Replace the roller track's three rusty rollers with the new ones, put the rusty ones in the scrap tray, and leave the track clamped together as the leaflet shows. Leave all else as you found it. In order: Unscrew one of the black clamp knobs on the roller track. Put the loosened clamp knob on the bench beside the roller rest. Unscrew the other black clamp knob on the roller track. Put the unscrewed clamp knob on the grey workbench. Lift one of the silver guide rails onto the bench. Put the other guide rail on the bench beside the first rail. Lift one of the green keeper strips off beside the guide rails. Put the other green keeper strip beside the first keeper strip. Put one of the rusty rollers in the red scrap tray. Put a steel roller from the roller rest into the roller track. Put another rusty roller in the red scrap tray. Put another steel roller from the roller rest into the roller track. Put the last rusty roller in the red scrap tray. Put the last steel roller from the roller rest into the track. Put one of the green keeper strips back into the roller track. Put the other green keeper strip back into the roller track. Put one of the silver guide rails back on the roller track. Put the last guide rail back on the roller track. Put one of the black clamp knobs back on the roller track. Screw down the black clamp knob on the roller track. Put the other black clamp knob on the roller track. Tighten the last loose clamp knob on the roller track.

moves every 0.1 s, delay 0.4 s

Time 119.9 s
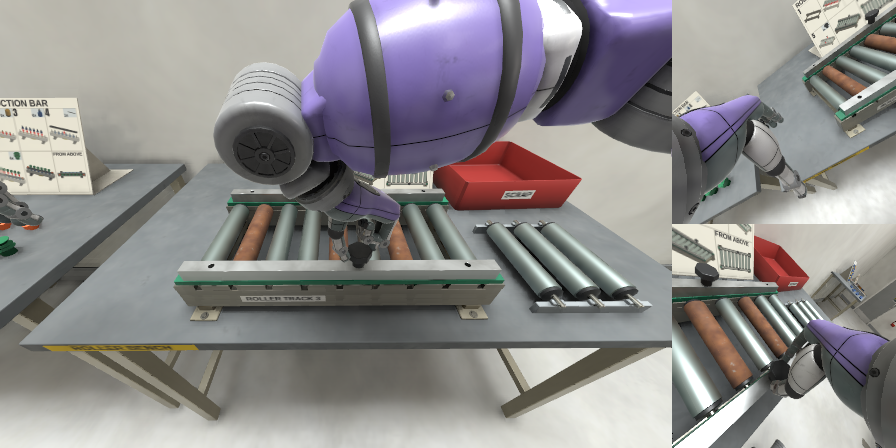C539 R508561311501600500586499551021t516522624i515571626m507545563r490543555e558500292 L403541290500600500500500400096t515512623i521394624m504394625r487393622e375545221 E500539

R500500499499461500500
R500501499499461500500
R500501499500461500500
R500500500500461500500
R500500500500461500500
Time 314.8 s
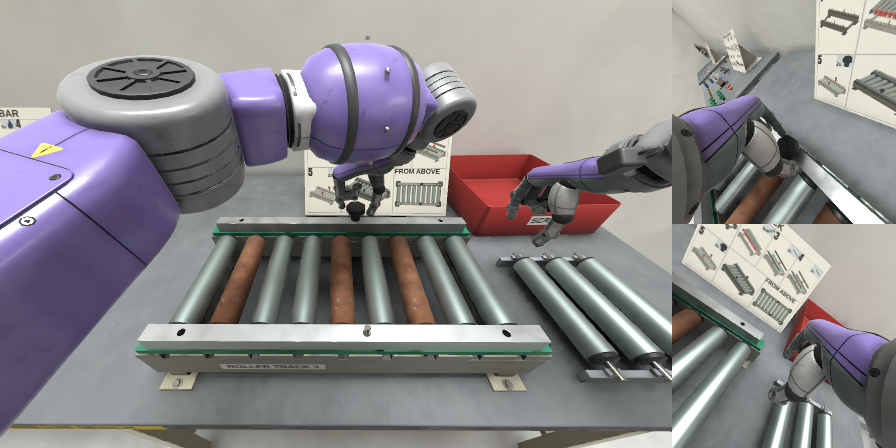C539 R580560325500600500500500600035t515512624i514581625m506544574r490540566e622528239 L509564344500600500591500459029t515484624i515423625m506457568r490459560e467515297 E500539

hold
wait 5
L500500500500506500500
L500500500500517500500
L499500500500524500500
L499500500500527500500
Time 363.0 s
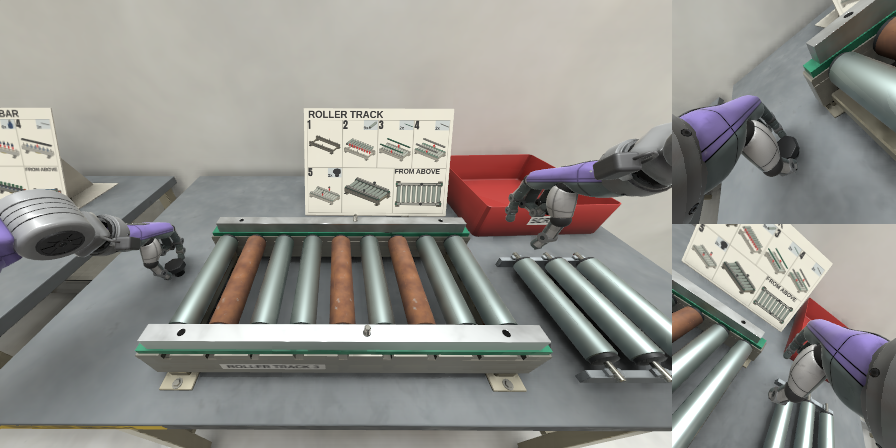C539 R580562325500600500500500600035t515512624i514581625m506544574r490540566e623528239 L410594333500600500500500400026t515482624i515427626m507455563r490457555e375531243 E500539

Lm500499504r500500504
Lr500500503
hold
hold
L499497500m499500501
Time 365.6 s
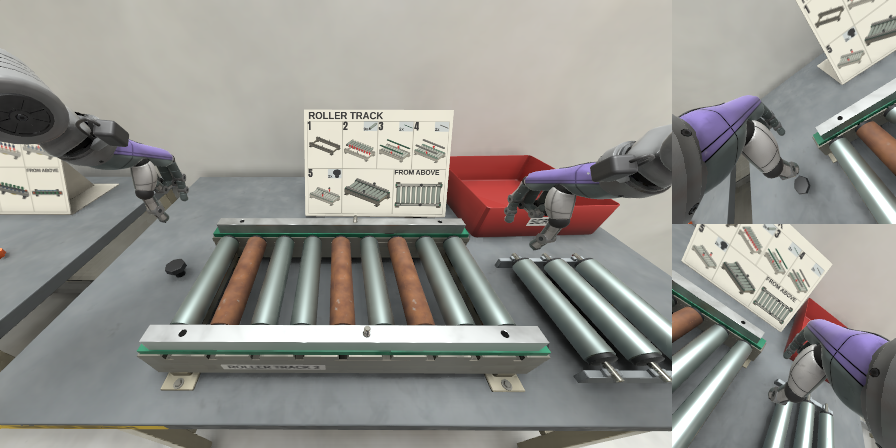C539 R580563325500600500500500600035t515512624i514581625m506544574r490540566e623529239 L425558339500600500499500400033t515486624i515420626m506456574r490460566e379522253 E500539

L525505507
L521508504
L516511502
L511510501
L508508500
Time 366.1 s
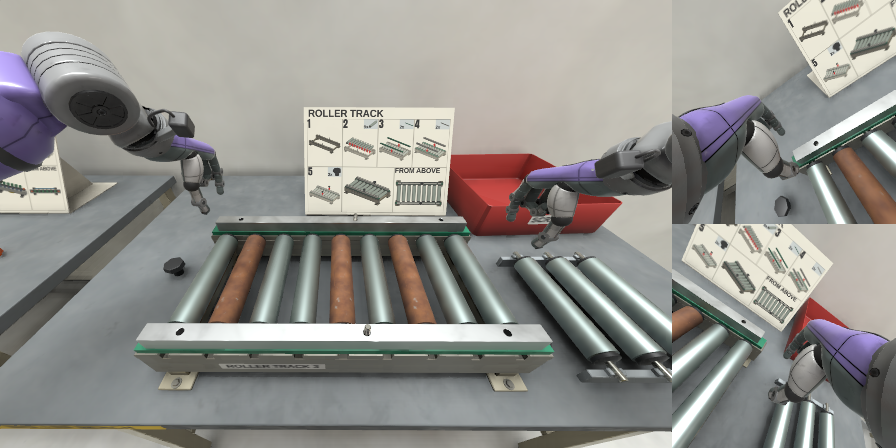C539 R580560325500600500499500600035t515512624i514581625m506544574r490540566e623527240 L441556344500600500499500400033t515486624i515420626m506456574r490460566e386516265 E500539

L505505500
L502503500
hold
hold
hold
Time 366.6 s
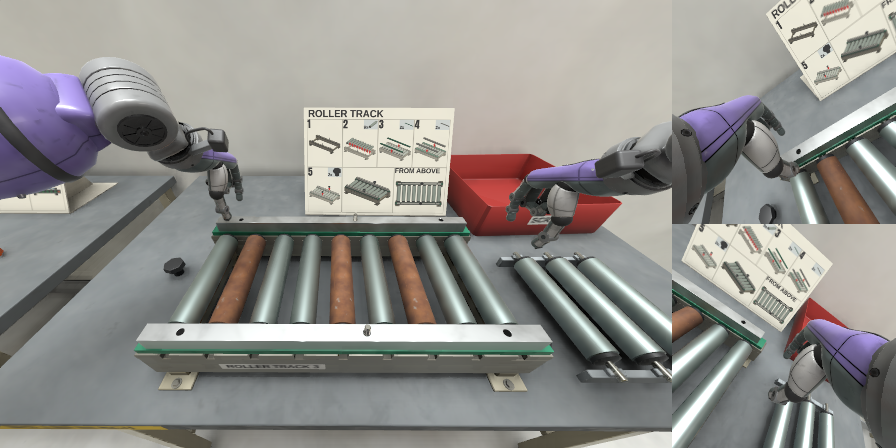C539 R580560325500600500499500600035t515512624i514581625m506544574r490540566e623527240 L448561344500600500499500400033t515486624i515420626m506456574r490460566e390516270 E500539

R497500502t500505500i500495500
R494499504i501495500m500500499r500500499
R490499507t500502500i500498500m499500500r499500500 L500500500
R486499510t500501500i500498500m499500500r499500500
R482499514t501505499i501494499m500500499r500500499
R478498517t500501500i500498500m501500500r501500500
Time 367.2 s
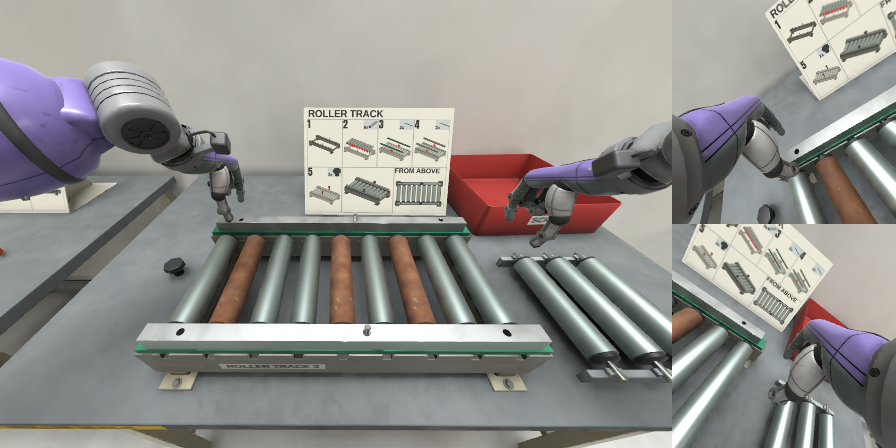C539 R579561325500600500500500600032t515514624i514579625m506544574r490540566e622528240 L448563344500600500499500400033t515486624i515420626m506456574r490460566e390518270 E500539

R473498520t500505500i500495500m501500499r501500499
R470498522500501500500t500499501i500503501m500500501r500500501e484493532
R471500521i500502500
R475503517t500498500
R480507512
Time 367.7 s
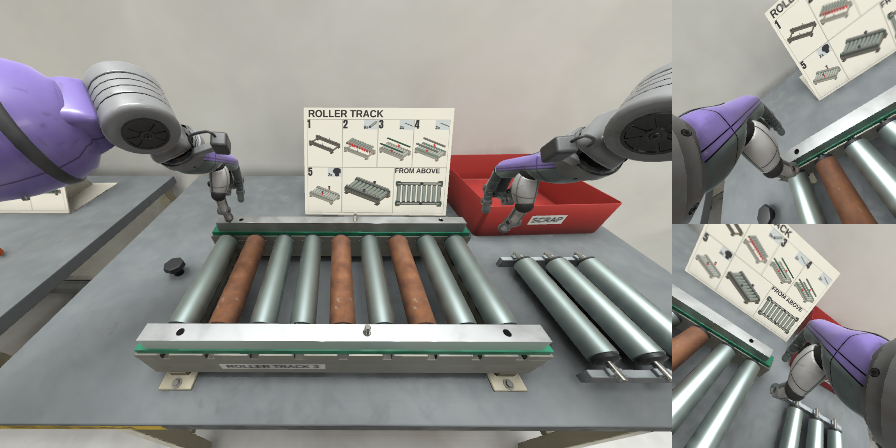C539 R570559333500600500499500600026t515518624i515574625m506543574r490540565e619526251 L448561344500600500499500400033t515486624i515420626m506456574r490460566e390517270 E500539

R484506509
R489506506
R494504503
R497502501
hold
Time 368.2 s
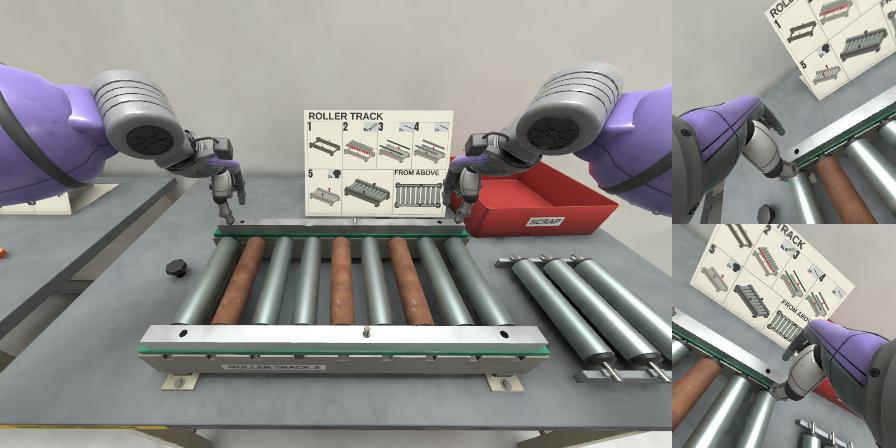C539 R556563342500600499501501600027t515518624i515576625m506543574r490540566e611527266 L448565344500600500499500400033t515486624i515420626m506456574r490460566e390519271 E500539

hold
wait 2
R500502500 L500502500t500498500i500502499
R500504500 L500504500t501494500i501506499m500500499r500500499
R501507500 L501508500t500498500i500502500m501500500r500501500
R501510500 L501511500t500497500i500503500
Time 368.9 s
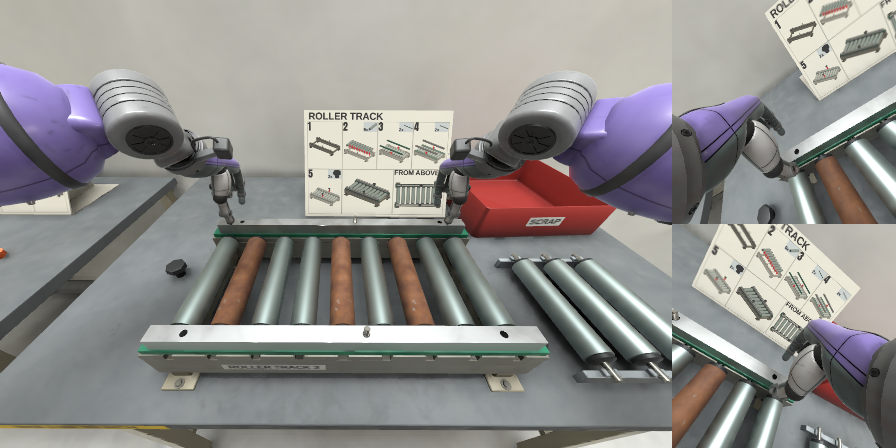C539 R553565343500600500501500600027t515517624i515576625m506543574r490540566e609528268 L448564344500600500499500400033t515486624i515420626m506456574r490460566e390519271 E500539

R500513500 L501513500t499500500i500499500r500500501
R500516500501500500500 L500515501t500499500
R500514501 L500515501t500501500i500499500
R500512501 L501512500t501500500
R500508500 L501508500
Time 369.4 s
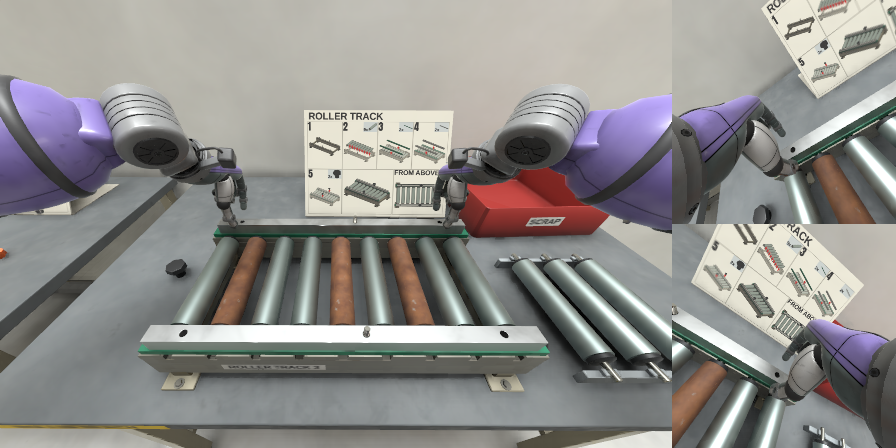C539 R554569344500600500501500600027t515517624i515576625m506543574r490540566e609529268 L449568345500600500499500400028t515483624i515424625m507456574r490460566e390520271 E500539

R501505500 L500506500
R501502500
hold
R500500500
hold
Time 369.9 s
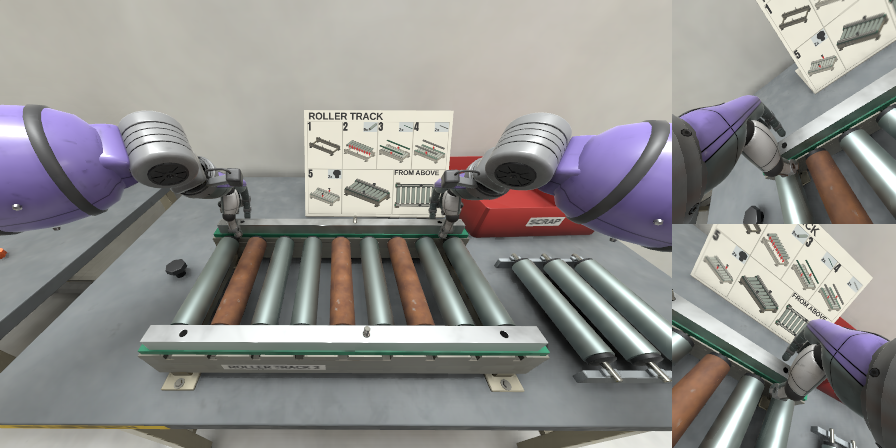C539 R554575344500600500501500600027t515517624i515576625m506543574r490540566e609532268 L449575345500600500499500400028t515483624i515424625m507456574r490460566e390523271 E500539

hold
Rt500506500i500495500 Lt500495500i500504500
hold
Li500505500
Rt500504500i500495500 Lt500496500i500504500
Rt500504500i500495500 Lt500496500i500504500
Ri500495500 Li500504500
Rt500504500i500495500 Lt500496500i500504500m499500500
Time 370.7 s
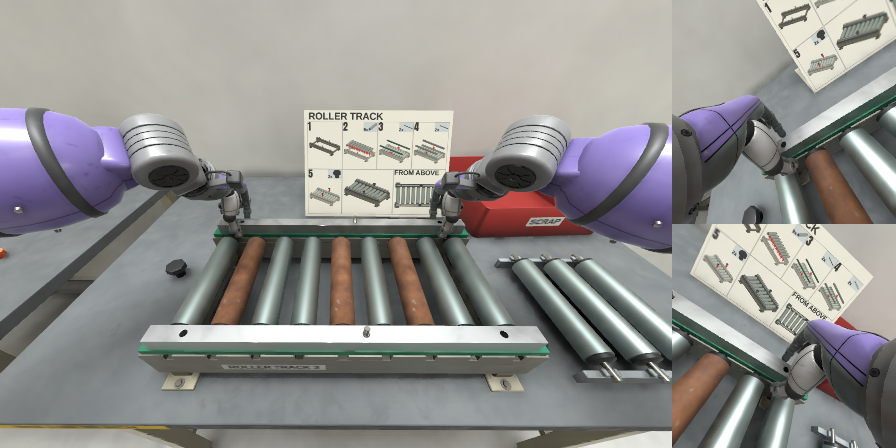C539 R554575344500600500501500600022t515521624i515573625m506543574r490540566e610532268 L449575345500600500499500400023t516480624i515426625m507456574r490460566e390523271 E500539

Rt500504500i500495500 Lt500496500i500504500
Rt500504500i500495500 Lt499496500i500504500
Rt500504500i500495500 Lt499496500i500504500
Rt500501500i500498500 Lt499496500i500504500
Rt501512497i502488496m500500498r500500498 Lt500495500i500505500
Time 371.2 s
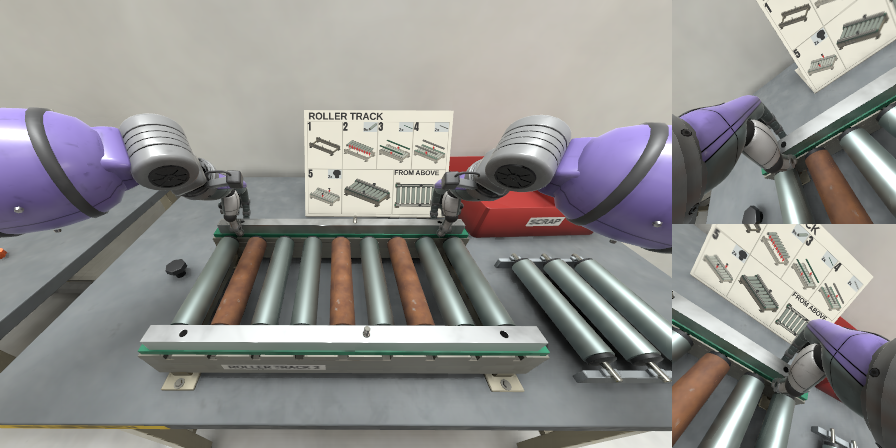C539 R554575344500600500501500600014t515526624i515567625m506543574r490540566e610532268 L449575345500600500499500400016t516475624i515432625m507456574r490460566e390523271 E500539

Rt502523492i504477491m500500497r500500497 Lt500494498i500506498r500500499
Rt503530487i505470486m500500497 Lt502483494i503517494m500500497r500500497
Ri505472487m500500497r500500497 Lt503472488i505526488
Rt503530487i505470486m500500497r500500497 Lt503470487i505528487m500500497r500500497
Rm500500497 Li505529487m500500497r500500497
Rm500500497r500500497 Lm500500497
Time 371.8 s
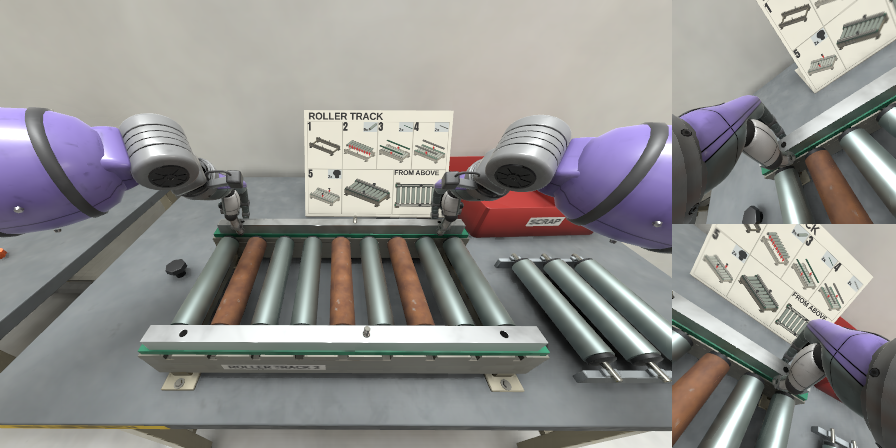C539 R554575344500600500501500600008t516530624i516562625m506544573r490540565e610532268 L449575345500600500499500400009t515470625i515437626m506456574r490460566e390523271 E500539

Lt503471488m500500497r500500497
Rm500500497r500501497 Lm500500497r500499497
hold
Rm500500497r500501498 Lm500500497r500499497
hold
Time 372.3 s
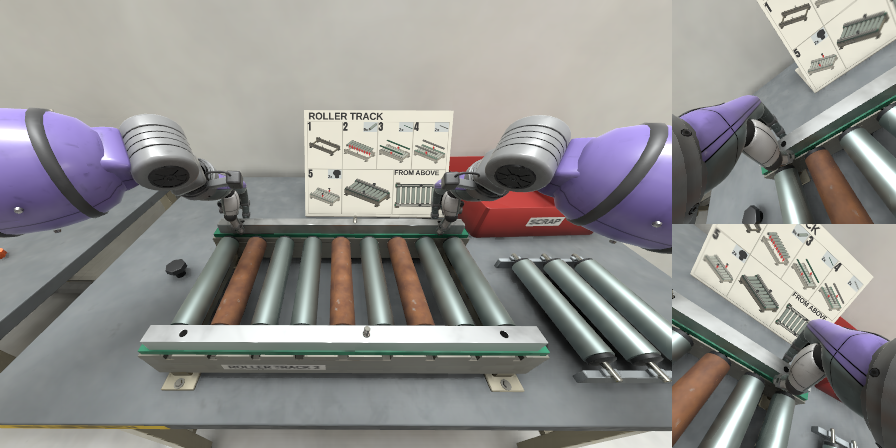C539 R554575344500600500501500600007t515531624i515562625m506544568r490540560e610532268 L449575345500600500499500400006t515468624i517438625m506456570r490460562e390523271 E500539

Rm500501498r500501499 Lm500500497r500499498
R500498500 L501499500
R500497500 L500497500
R500495500m500500499r500501499 L500495500m500499499r500499499
R499494500 L500494500
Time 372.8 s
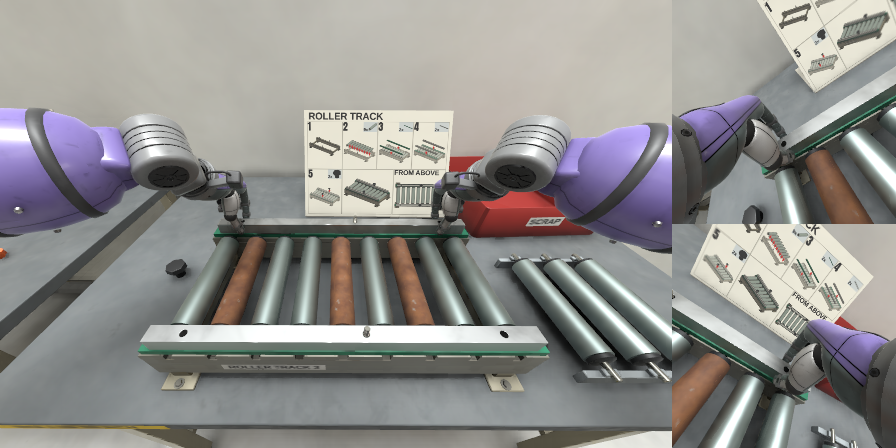C539 R554575344500600500501500600007t515531624i515562625m506544565r490541557e610532268 L449575345500600500499500400006t516468624i517438625m506456565r490458557e390523271 E500539

R499494500 L500494500
R500494500 L500494500
R500494500 L500494500
R500494500 L500493500
R500494500 L500493500
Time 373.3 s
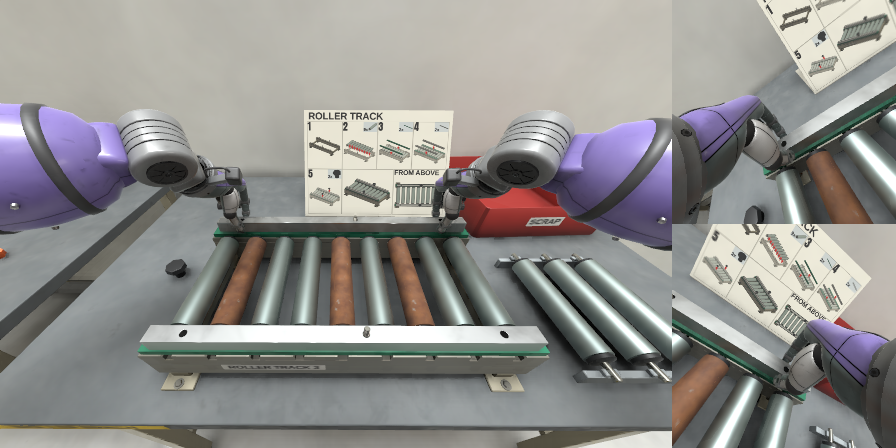C539 R554574344500600500501500600007t515531624i515562625m506545563r490543556e610532268 L449574345500600500499500400007t516468624i517437625m506455563r490457556e390523271 E500539

R500493499 L501494500
R500492499 L500493499
R500493500 L500493499
R500494500 L500493500
R500494500 L500494500e501494500
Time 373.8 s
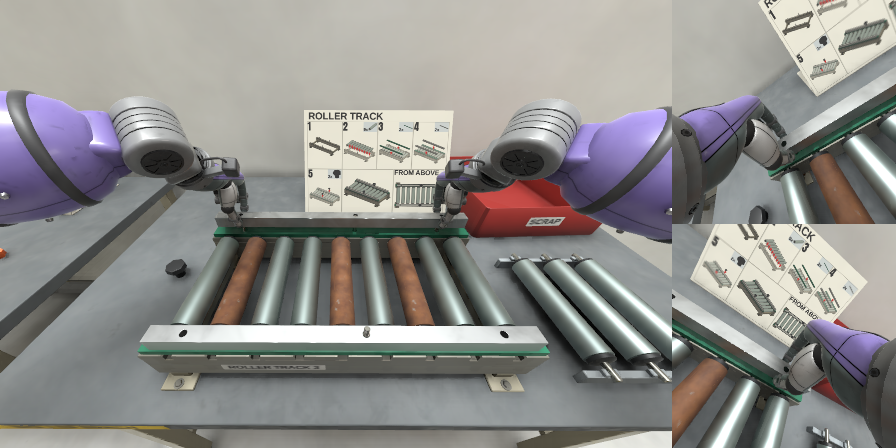C539 R554571344500600500501500600007t515531624i515562625m506545563r490543556e609531268 L449571345500600500499500400007t516468624i517437625m506455563r490457556e390522271 E500539

R500493500 L500494500t504471488
R500494500 L500494500
R499495500 L500494500
R499493500 L500493500
R500493499 L501494500
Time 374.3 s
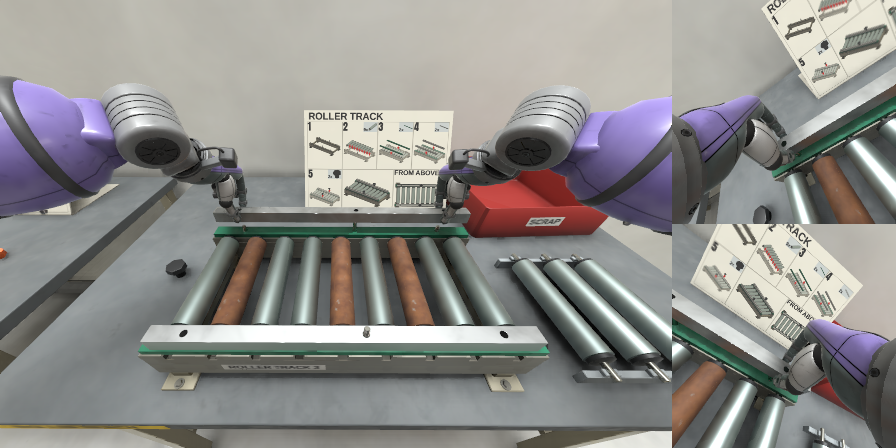C539 R554568344500600500501500600007t515531624i515562625m506545563r490543556e609529268 L449567345500600500499500400007t516468624i517437625m506455563r490457556e390520271 E500539

R500493500 L501493500
R500494500 L500493499
R499494500 L500493499
R499494500 L500494500
R500495500 L500495500
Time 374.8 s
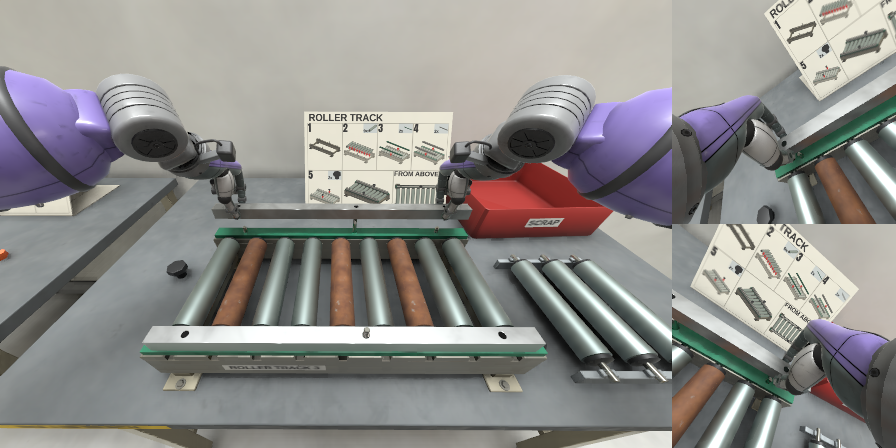C538 R556565346500600500500500600007t515531624i515562625m506545563r490543556e611529270 L451565346500600500500500400007t516468624i517438625m506455563r490457556e393520272 E500539

R500497500
hold
hold
R500499502 L500499502
R500499504 L500499504
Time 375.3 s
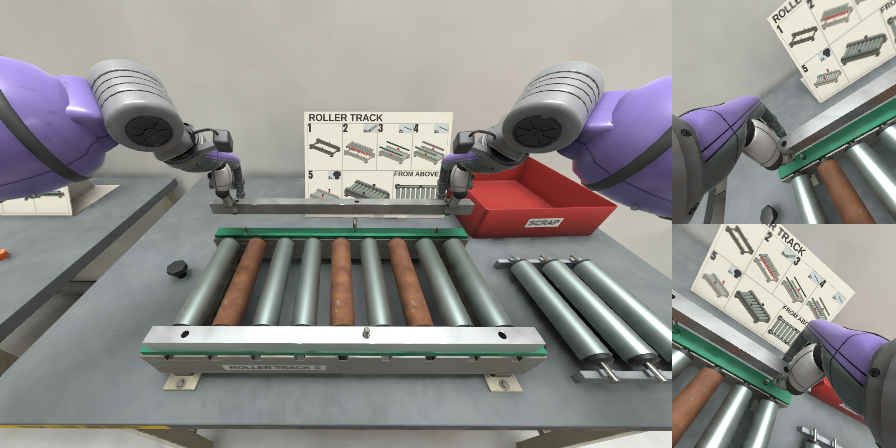C538 R556562346500600500500500600007t515531624i515562625m506545563r490543556e611528270 L451562346500600500500500400007t516468624i517438625m506455563r490457556e393519272 E500539

R500499508 L501499508
R500500511 L501499511
R499499515 L501499515
R499499519 L500499518
R499499522 L500499522
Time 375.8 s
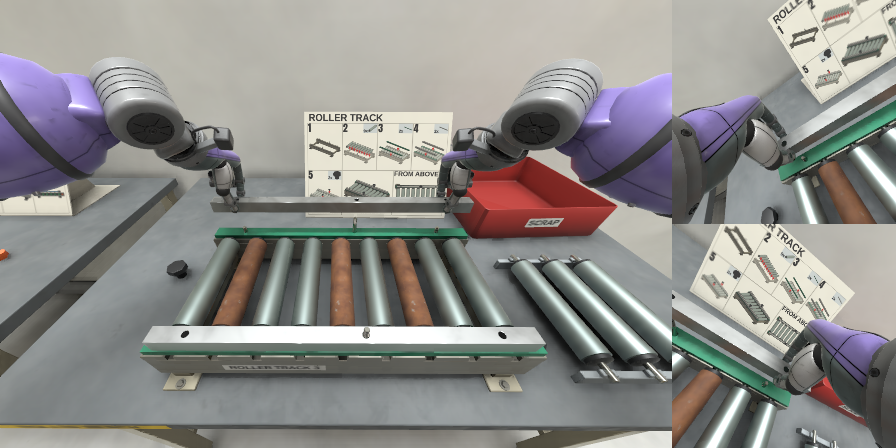C538 R556562347500600500500500600007t515531624i515562625m506545563r490543556e611527271 L451562347500600500500500400007t516468624i517438625m506455563r490457556e393519272 E500539

R500499524 L500500525
R500501526 L501502526
R500506525 L501505525e514500513
R500513520 L500512520
R499519514 L500519514
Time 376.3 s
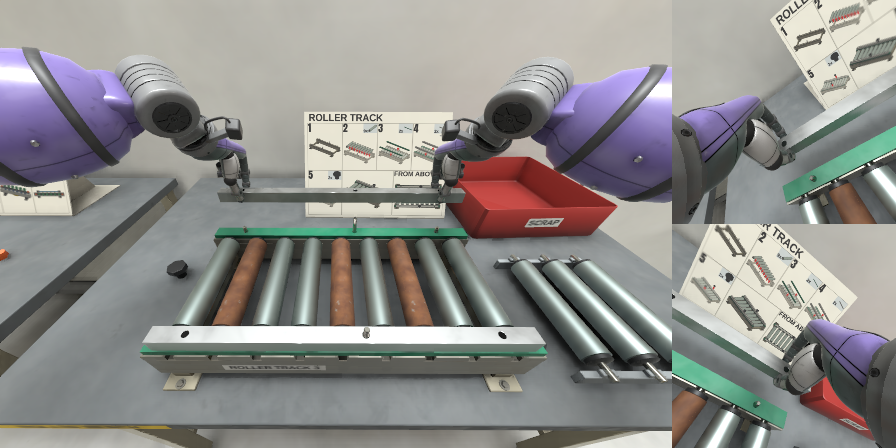C538 R556562357500600500500500600007t515531624i515562625m506545563r490543556e606528276 L451562357500600500500500400007t516468624i517438625m506455563r490457556e398519277 E500539

R499525507 L500525507500500500500
R500524503 L500525503
R500525500 L500525500
R500525499 L501525500
R500522499 L501522500e500507501
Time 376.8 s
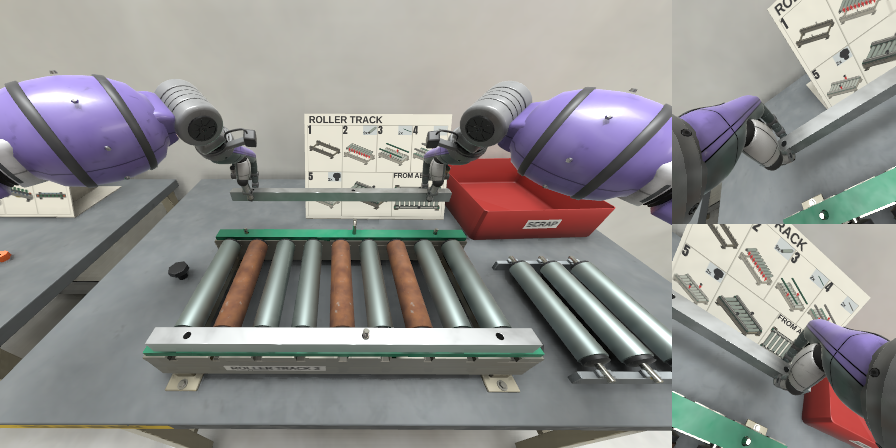C538 R556570368500600500500500600007t515531624i515562625m506545563r490543556e600530282 L451570368500600500500500400007t516468624i517437625m506455563r490457556e404522284 E500539

R500520500 L500519499
R500516500 L500514499
R500511500 L500511500
R500509499 L500510500
R500505500 L500506500
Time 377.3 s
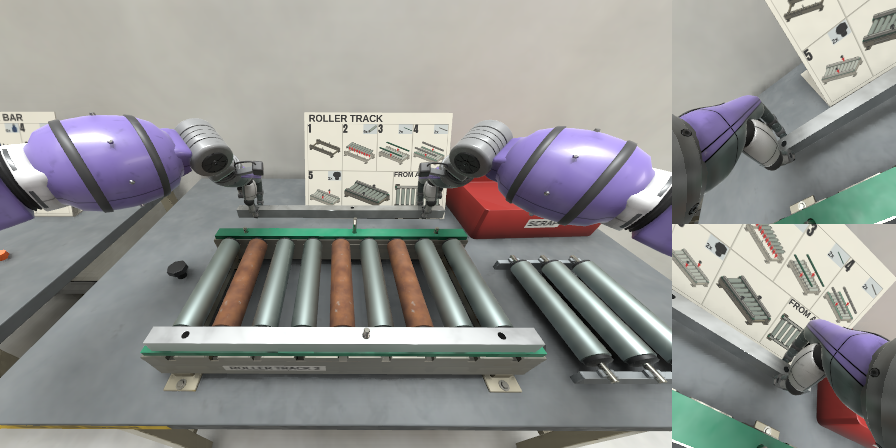C538 R556583368500600500500500600007t515531624i515562625m506545563r490543556e600536282 L451583369500600500500500400007t516468624i517438625m506455563r490457556e405527284 E500539

L500502499
L500500499
hold
hold
R500501500 L500500500
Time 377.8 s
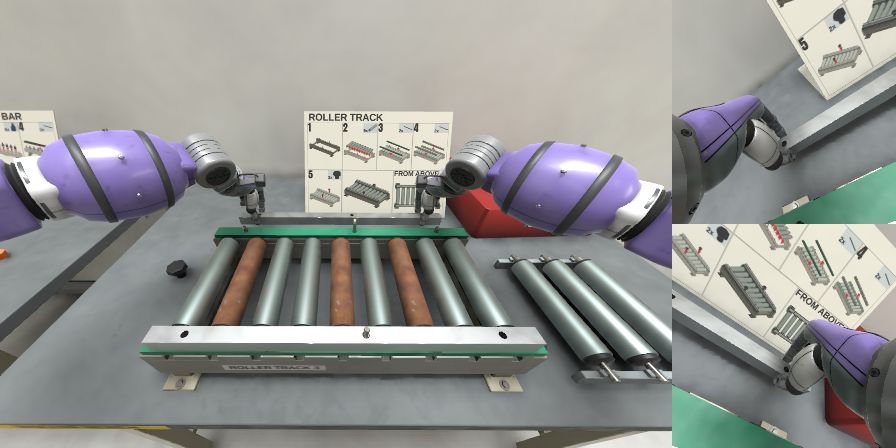C538 R556588368500600500500500600007t515531624i515562625m506545563r490543556e600539282 L451587368500600500500500400007t516468624i517438625m506455563r490457556e404530284 E500539

R500502499 L500502500
R500503499 L500504500
R500504500 L500504500
R500504500 L501504500
R500503500 L501504499
R500503500 L501503499
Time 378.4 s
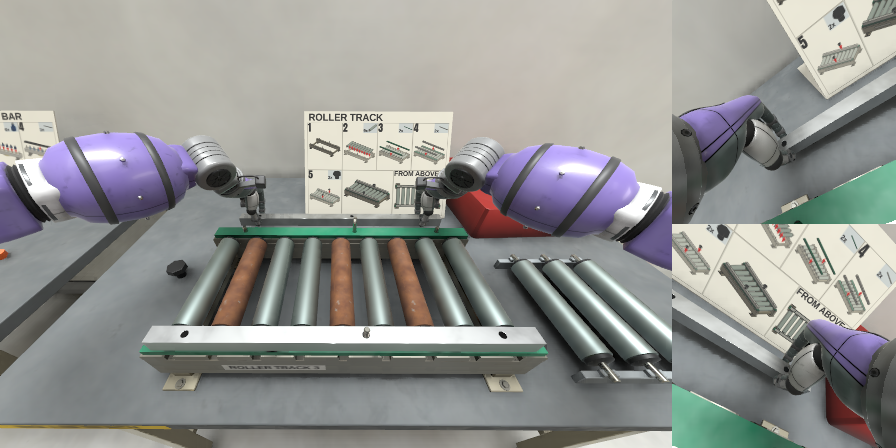C538 R556589368500600500500500600007t515531624i515562625m506545563r490543556e600539282 L451588368500600500500500400007t516468624i517438625m506455563r490457556e404530284 E500539

R499504500 L500503500t505472488i504529486
R499504500 L500504500
R500504499 L500504500
R500504499 L500503500
R500504499 L500503500
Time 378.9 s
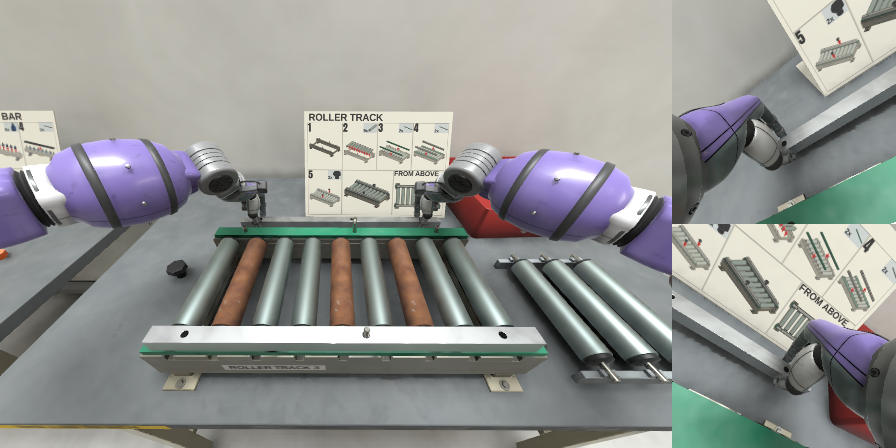C538 R556591368500600500500500600007t515531624i515562625m506545563r490543556e600540282 L451591368500600500500500400007t516468624i517438625m506455563r490457556e405531285 E500539

R500504500 L500504500
R500504500 L500504500
R500504500 L500504500
R500503500 L500504500
R500504499 L500504500
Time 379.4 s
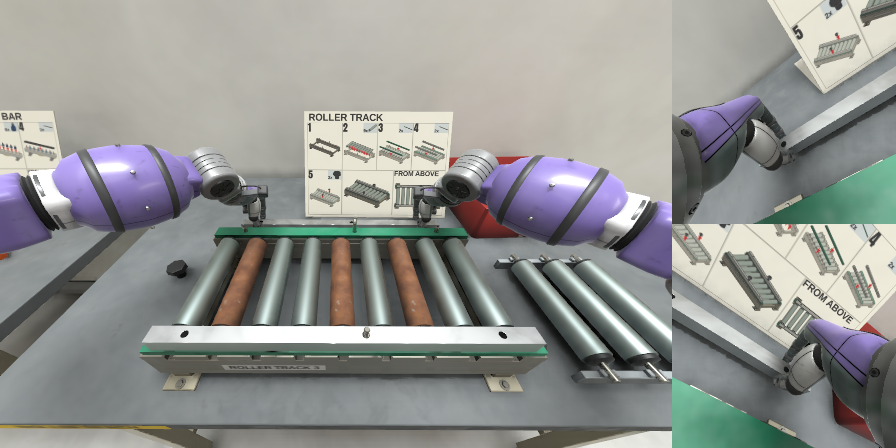C538 R556594368500600500500500600007t515531624i515562625m506545563r490543556e600541282 L451593368500600500499500400007t516468624i515438625m506455563r490457556e405532285 E500539

R500504499e500498500 L500503499
R500504499 L500503499
R500503500 L500503500
R500504500 L500504500
R500503500 L500504500t504471488i506529487
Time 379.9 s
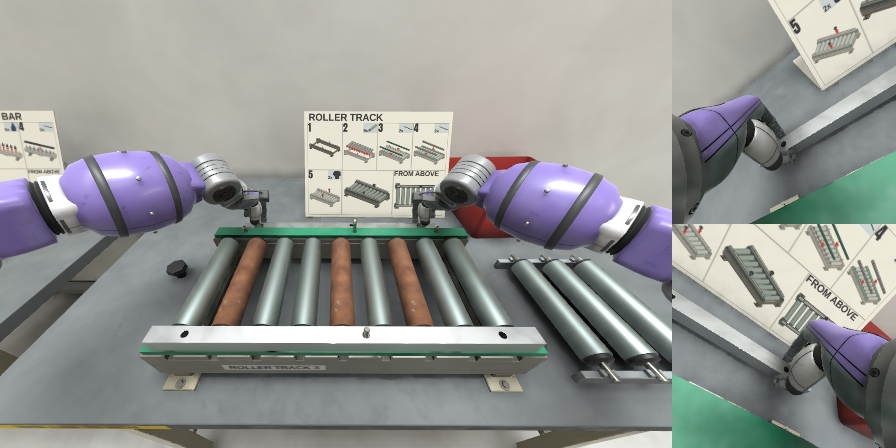C538 R556596368500600500500500600007t515531624i515562625m506545563r490543556e600542282 L451596368500600500499500400007t516468624i515438625m506455563r490457556e405534285 E500539

R500503500 L499504500
R500504500 L499504500
R500503500 L500503499
R500499500 L500499500
hold
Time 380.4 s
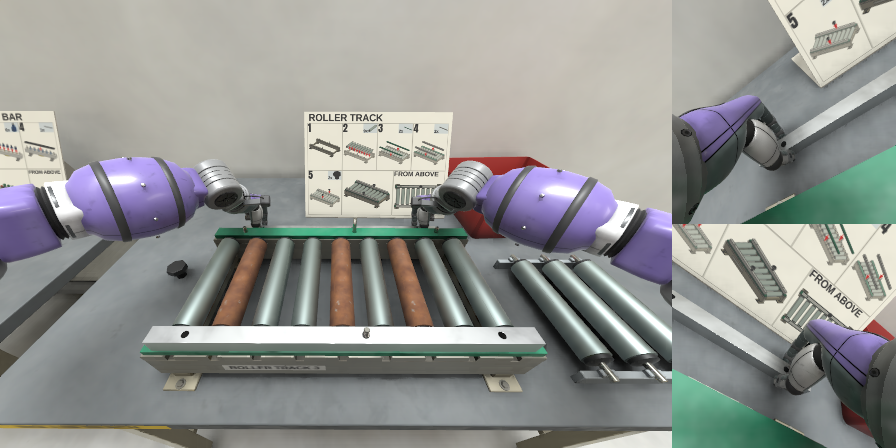C538 R556599368500600500500500600007t515531624i515562625m506545563r490543556e599543282 L451599368500600500499500400007t516468624i515438625m506455563r490457556e405535285 E500539

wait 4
R500500500t503520493i504479492 L500500500t502481494i503520493
Rt501505499i501495499 Lt501495499i501505499
Rt500499500i500501500 Lt500501500i500499500
Rt499499500i499501500 Lt500501500i500499500
Rt499499500i499502500 Lt500501500i500498500
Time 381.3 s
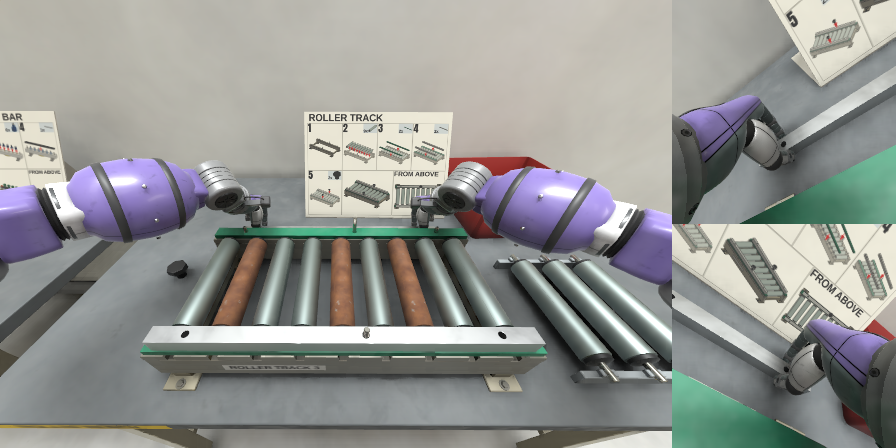C538 R556599368500600500500500600007t515531624i515562625m506545563r490543556e599543282 L451599368500600500500500400007t516468624i515438625m506455563r490457556e405535285 E500539

Rt500498500i500502500 Lt500502500i500498500
Rt500494500i500507500m500500502r500499502 Lt500507500i500493500m500500502r500501502
Rt500490500i500510500m500497504r500498506 Lt500511500i500490500m500500504r500502506
Rt500492500m500499509r500497507 Lt500508500i500493500m500501504r500503507
Rm500499507r500498506 Lm500500506r500502507
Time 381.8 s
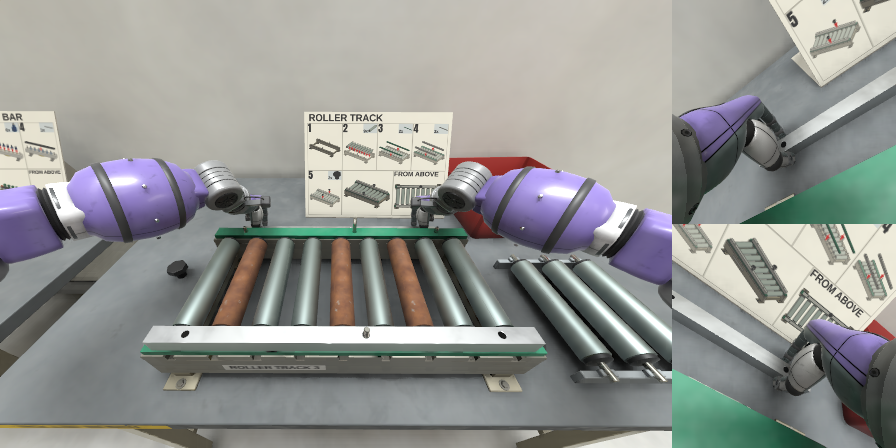C538 R556599368500600500500500600011t515528624i515564626m506545563r490543556e599543282 L451599369500600500500500400011t515471624i515435625m506455563r490457556e405535285 E500539

Rm500501506r500499505 Li500499500m500500506r500501505
Rm500501503r500500503 Lm500500506
Lm500501504
Rm500500502 Lm500500502
Rr500500501 Lm500500501
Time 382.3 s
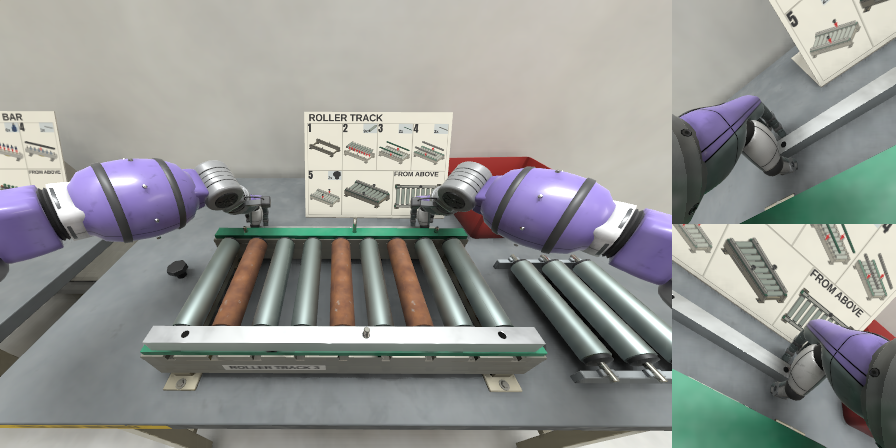C538 R556599368500600500500500600024t515519624i515574626m506543571r490540563e599543282 L451599369500600500500500400025t515481624i515426625m506456569r490460564e405536285 E500539

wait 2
R500498499e502504500 L500498500e498503500
R500494499 L500494500
R500490500 L500490499
R500484501 L500484500
R500482500 L500482499
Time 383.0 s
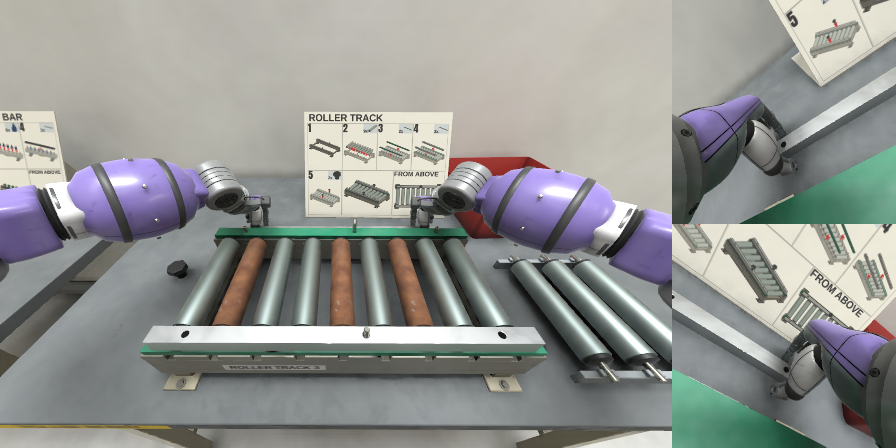C538 R556599368500600500500500600025t515519624i515575626m507543574r490540566e599543282 L451599369500600500500500400025t515481624i515425625m506456574r490460566e405536285 E500539

R500477500 L500477500
R500473499 L500473500
R500470499 L500469500
R500469499 L500469499
R500469499 L500469498e499484498
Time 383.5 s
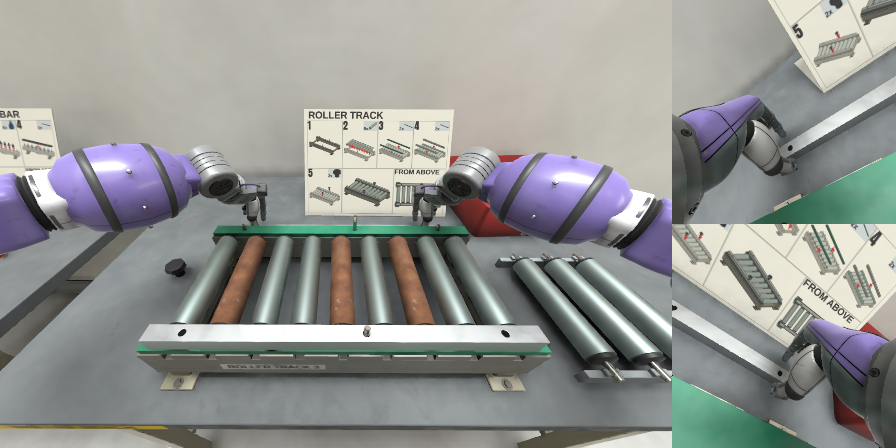C539 R554591366500600501501499600025t515519624i515575626m507543574r490540566e598540280 L449591367500600500499500400025t515481624i515425625m506456574r490460566e402532284 E500539

R500470493 L500470493
R500473488 L500473488
R500476485 L500476485
R500481485 L500481485
R500486488 L500486487
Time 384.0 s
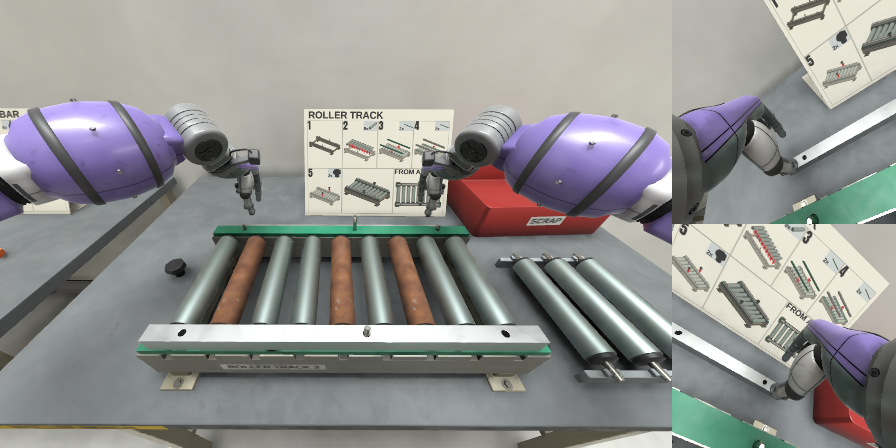C539 R554575366500600501501499600025t515519624i515575626m507543574r490540566e598534280 L449575367500600500499500400025t515481624i515425625m506456574r490460566e401525283 E500539

R500489490 L500489490
R500491493 L500492493
R500494495 L500495496
L500498498
hold
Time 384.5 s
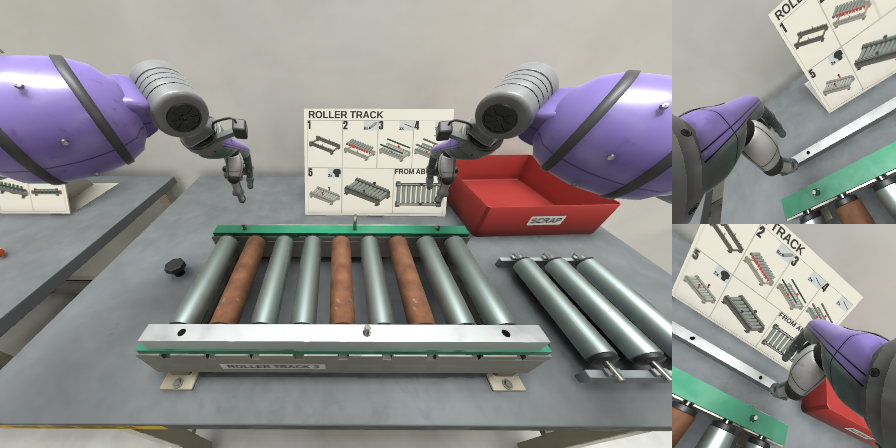C539 R554563358500600501501499600025t515519624i515575626m507543574r490540566e602529277 L449562359500600500499500400025t515481624i515425625m506456574r490460566e397520279 E500539

hold
B499500500
B491499500
B476498500
B460497500
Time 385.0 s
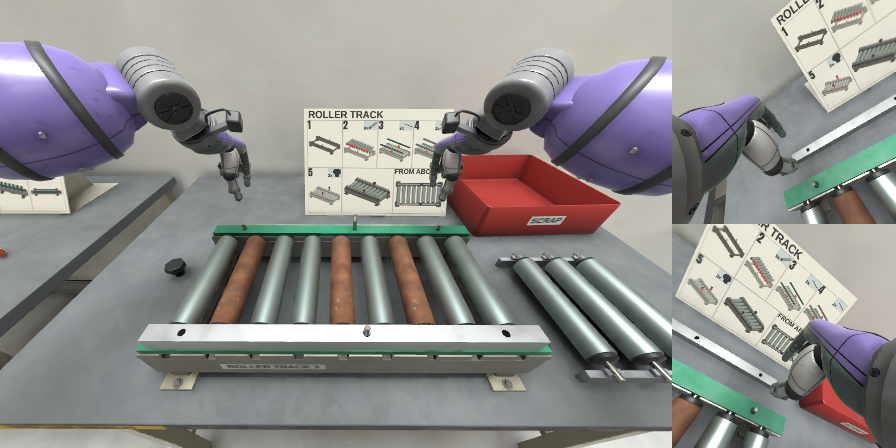C539 R554560356500600501501499600025t515519624i515575626m507543574r490540566e603528275 L449560357500600500499500400025t515481624i515425625m506456574r490460566e396520278 E500539

L501496495 B451497500
B451497500
B460497500
B473498500
hold
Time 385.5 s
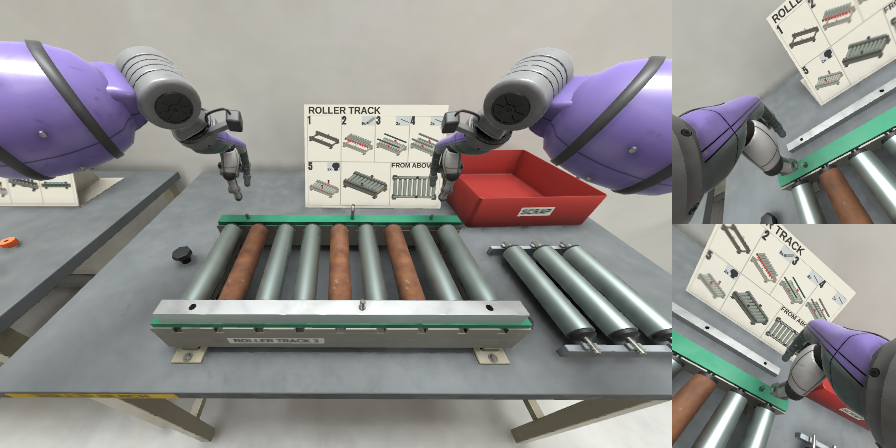C540 R556560353500600500499500600025t515519624i515575626m507543574r490540566e605527276 L451560353500600499500499400025t515481624i515425625m506456574r490460566e399519275 E500539

hold
hold
hold
hold
hold
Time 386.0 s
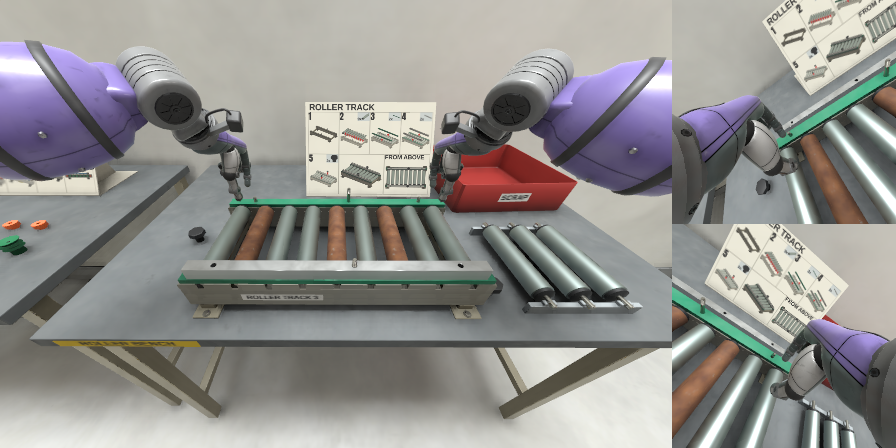C539 R554560357500600501498499600025t515519624i515575626m507543574r490540566e604528278 L449560356500600500501500400025t515481624i515425625m506456574r490460566e398520276 E500539

hold
hold
hold
R500500497e501504500 L500500497
R500500494 L500500494
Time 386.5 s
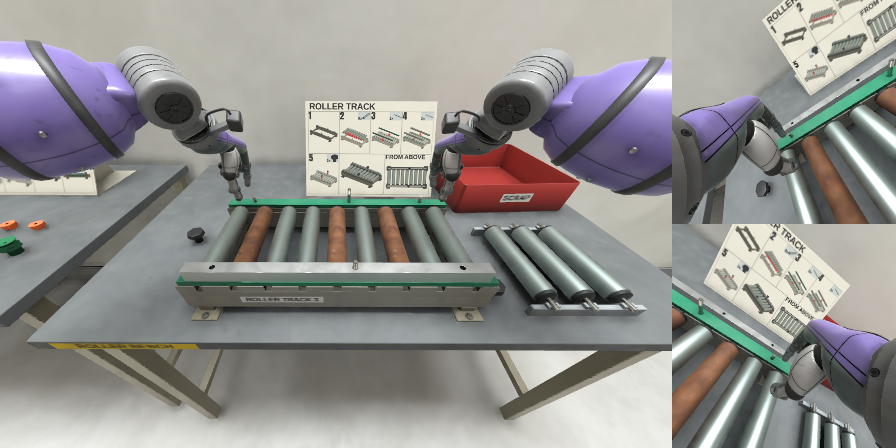C539 R555559357500600500500500600025t515519624i515575626m507543574r490540566e605527276 L450559357500600500500500400025t515481624i515425625m506456574r490460566e398519277 E500539

R500499490 L499500490
R499497487 L499498486
R499500482 L499500482
R499501478 L499500479
R499500473 L499500473
